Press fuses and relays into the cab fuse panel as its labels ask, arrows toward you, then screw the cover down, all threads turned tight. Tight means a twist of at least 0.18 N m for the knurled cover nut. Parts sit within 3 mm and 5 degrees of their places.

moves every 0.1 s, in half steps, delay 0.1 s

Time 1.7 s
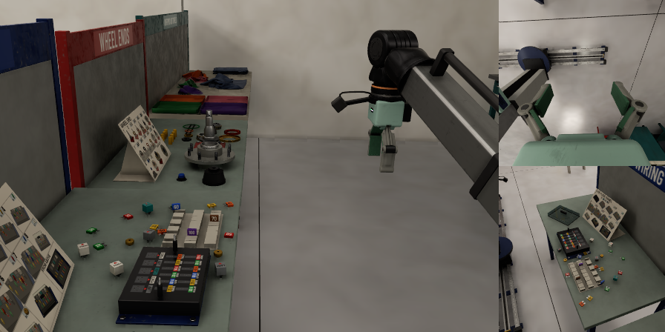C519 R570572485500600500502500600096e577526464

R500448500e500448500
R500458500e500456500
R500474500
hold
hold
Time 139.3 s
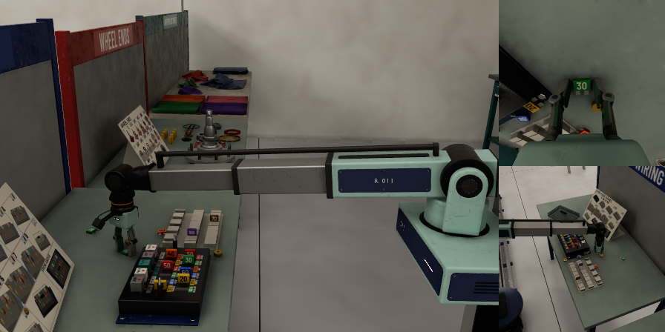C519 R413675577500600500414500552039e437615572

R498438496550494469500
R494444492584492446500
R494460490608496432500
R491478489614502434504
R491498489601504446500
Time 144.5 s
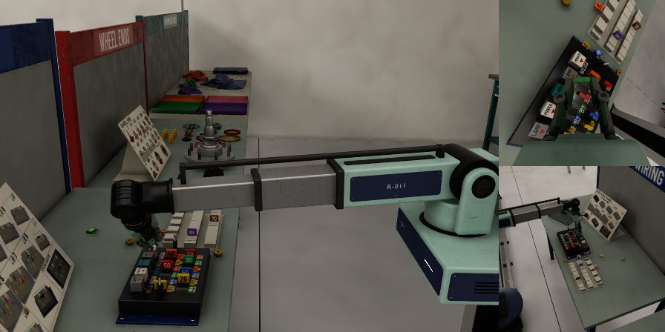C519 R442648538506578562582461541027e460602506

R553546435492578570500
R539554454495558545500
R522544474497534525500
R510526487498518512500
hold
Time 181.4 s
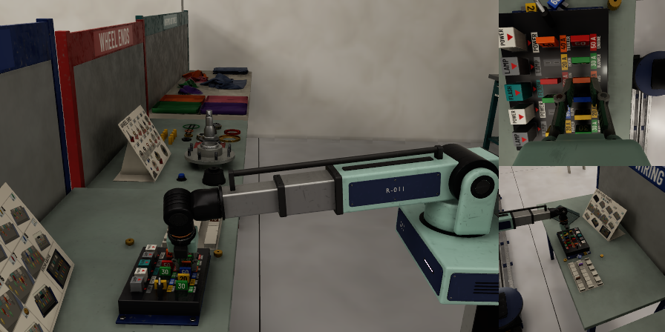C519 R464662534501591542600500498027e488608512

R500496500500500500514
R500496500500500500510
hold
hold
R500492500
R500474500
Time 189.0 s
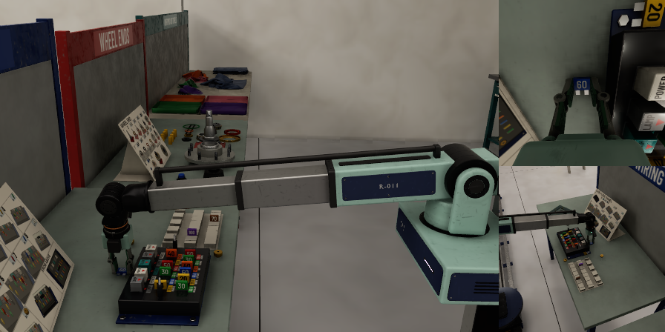C519 R417675549500598518600500498027e442616537

hold
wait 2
R500496500
R500480500
R500454500
R498408501500500506500
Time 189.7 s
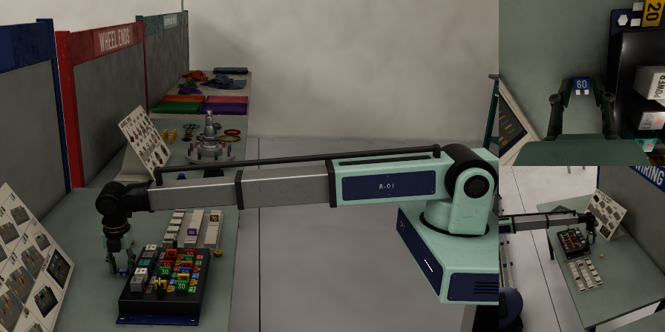C519 R417674549500598518600500498039e442615537

R498366501502500514500
R498336501502500521500
R499322503503500523504
R499318503501500523500
R498316505499500524500
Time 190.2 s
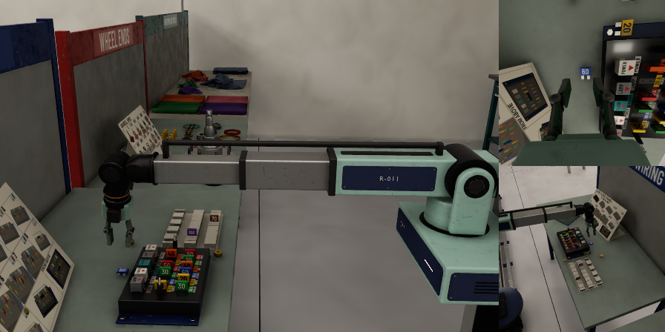C519 R417649549491598519600509498039e447593537

R499316507488498522500
R499322507469496519500
R499346507435490511500
R500374504403482505500
R500424504378472502500
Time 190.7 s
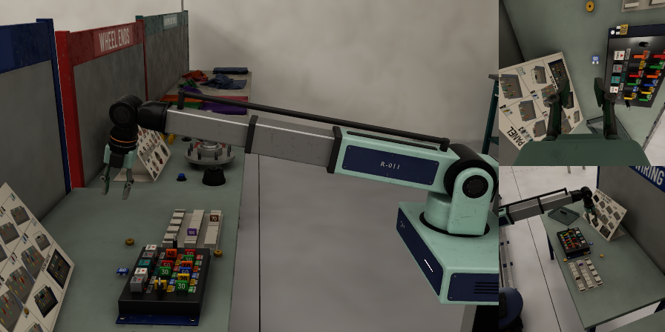C519 R417614550478597505597522497043e454563545

R500472504367466502500
R500534506370466504500
R499590509378470502500
R500636511405480496500
R500664511435488490500
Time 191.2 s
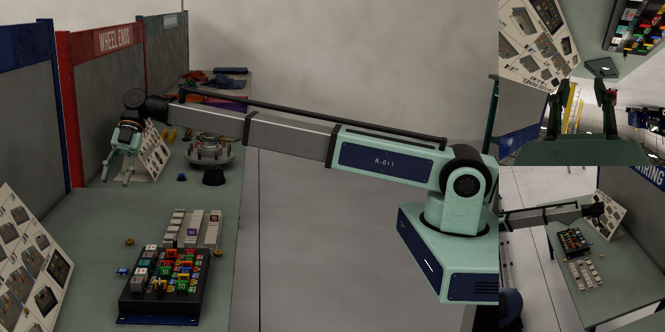C519 R417611551485569429598520498043e449574583

R501678508463496483500
R504682505480498478500
R504678505489500479500
R502670504492500480500
R501644502493500483500
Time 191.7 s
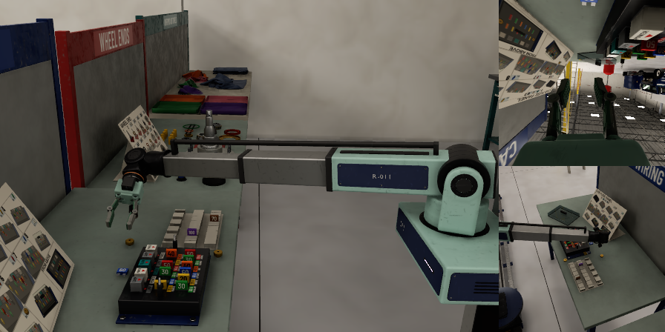C519 R417644552494545411600509498043e444616594

R501616502496500484500
R502576499
R502542499
hold
hold
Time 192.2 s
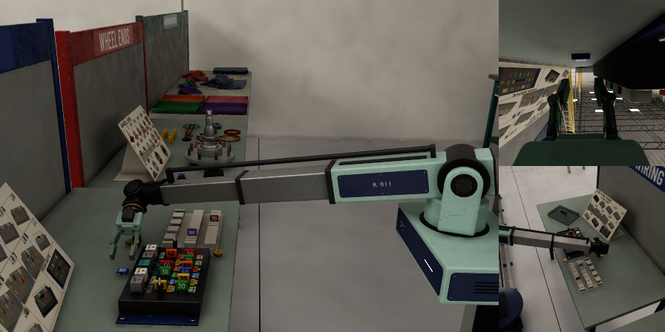C519 R417666553498542409600500498043e441636596

hold
hold
R501514502
R501526502
R501538502
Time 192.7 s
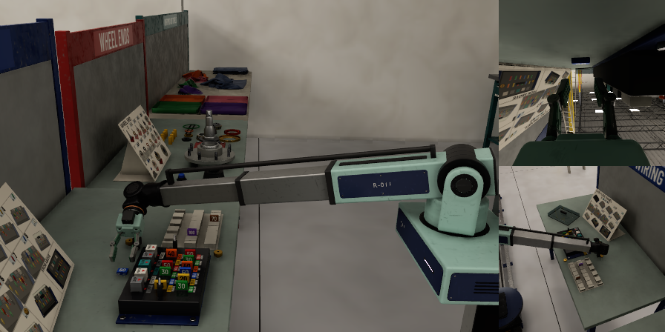C519 R417668553498543410600500498043e441637596

R501540502
R500534500
R500526500
hold
R500508500
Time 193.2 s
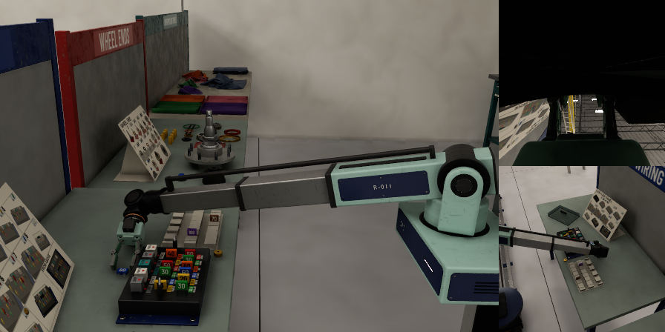C519 R417674553498542409600500498043e441643596

hold
R500502500500498500473
hold
R500500500
hold
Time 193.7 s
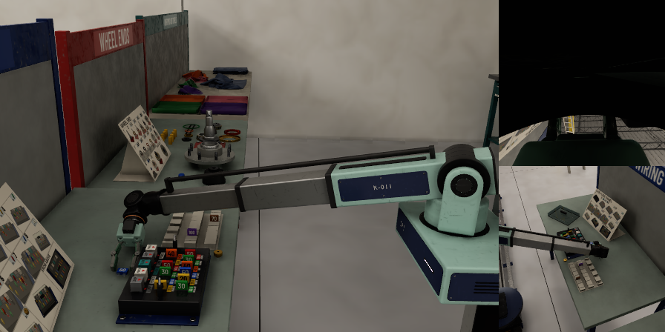C519 R417675553499542409600500498043e441644596

hold
hold
hold
hold
R500498500
R500490500
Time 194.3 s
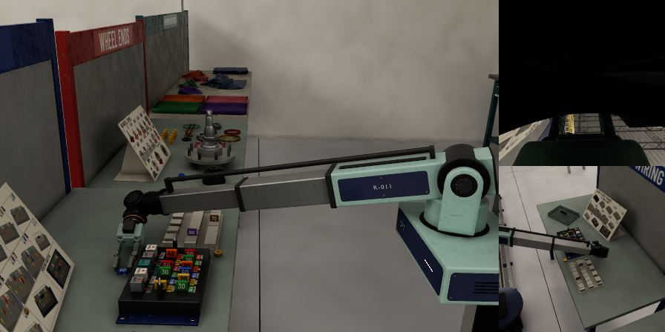C519 R417675553499542409600500499027e441644596

R500480500
R500462500
R500450500
R500458500
R500474500
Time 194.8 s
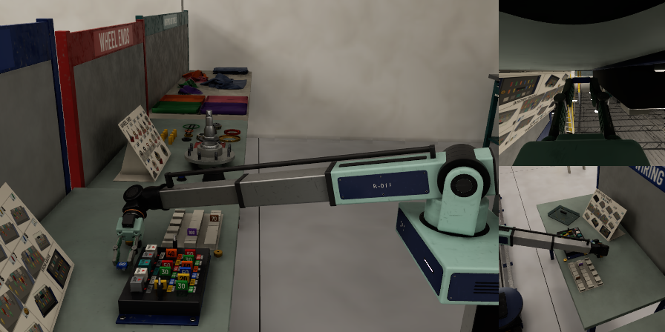C519 R417669553499543410600500499027e441640596

R500490500
hold
hold
hold
R506466493509500501500
R517430482524498501500
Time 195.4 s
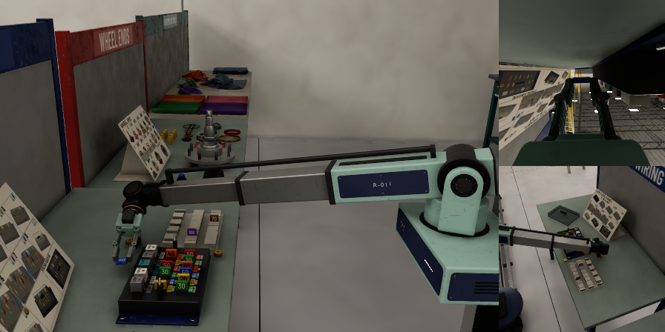C519 R417667553499542409600500499027e441637596

R539402458554498495500
R562396436584496489500
R581412413612498484500
R595432400629500484500
R604458395641504492500
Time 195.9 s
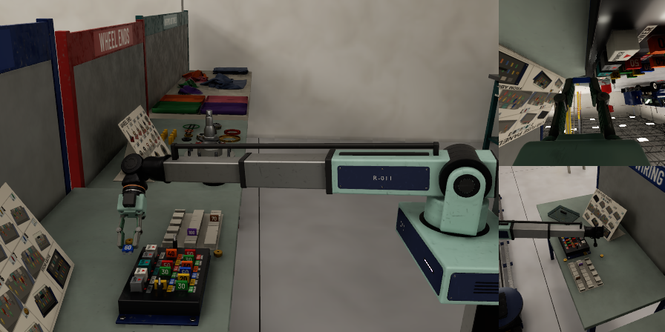C519 R425651544503573432600495500027e447607576

R607480396644502499500
R600508401637498509500
R587532412621494511500
R563552433590492509500
R541560457558492504500
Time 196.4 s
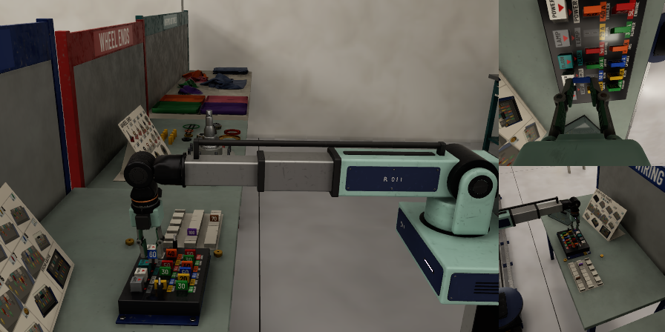C519 R445649524504598517600497495027e468593516

R520546479530494501500
R509528490
hold
hold
R500502500
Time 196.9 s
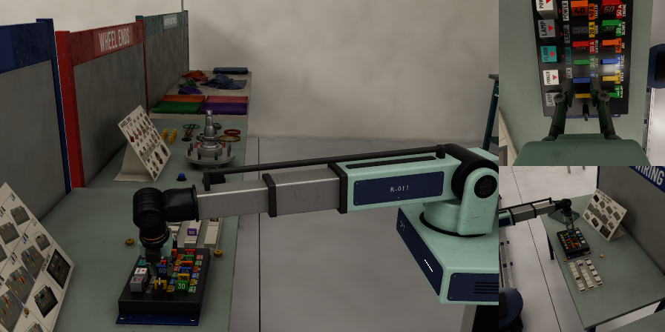C519 R450657519501591542600500498027e474603499

hold
R500502500
R500506500
R500512500
R500518500
R500522500
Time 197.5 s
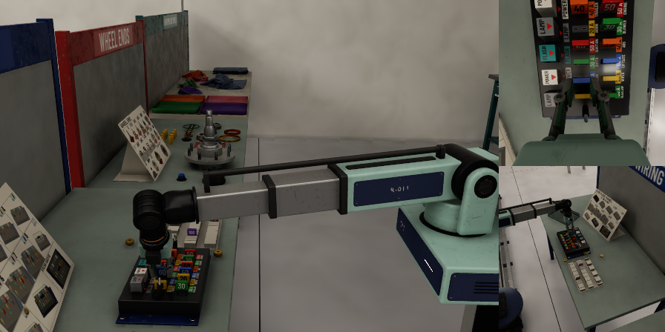C519 R451658519501591542600500498027e474604499

R500522500
R500522500
R500524500
R500526500
R500524500
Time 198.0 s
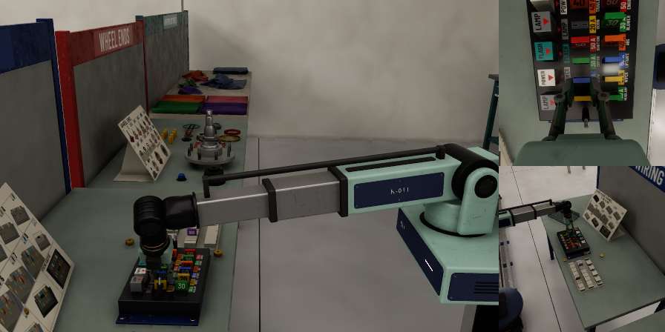C519 R451661518501590543600500498027e474607498

hold
hold
R500506500
R500498500
hold
hold
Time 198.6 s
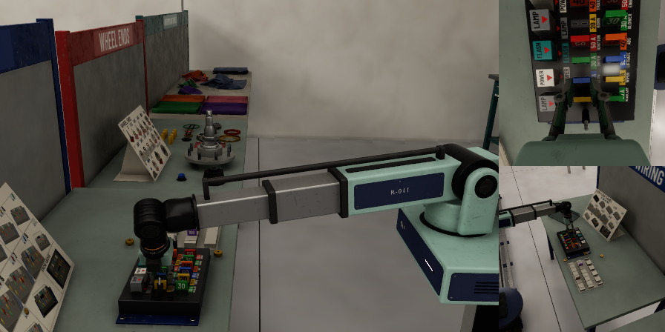C519 R451662518501590543600500498027e474608498

hold
hold
R500498500
R500498500500500500514
R500498500500500500510
hold
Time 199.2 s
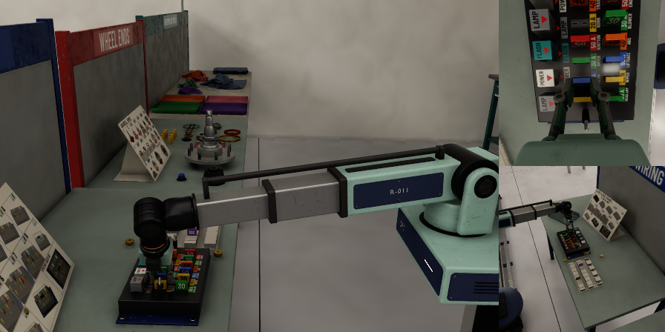C519 R451662519501591542600500498034e474608499

hold
R500500500
hold
R500488500
R500468500
R497438519496500502500
